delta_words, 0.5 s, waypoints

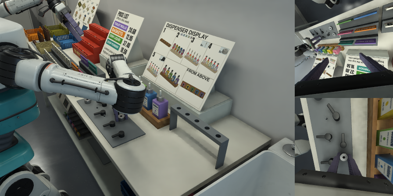R -118 606 854, 0 100 0, 94 0 35, 30. L -356 355 1237, 59 77 -22, -32 48 81, 128. Base. Camera 1445, 0 51 86, 100 0 0

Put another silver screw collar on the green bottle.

R up 22 away 1 ccw 1 close 30 B500500500
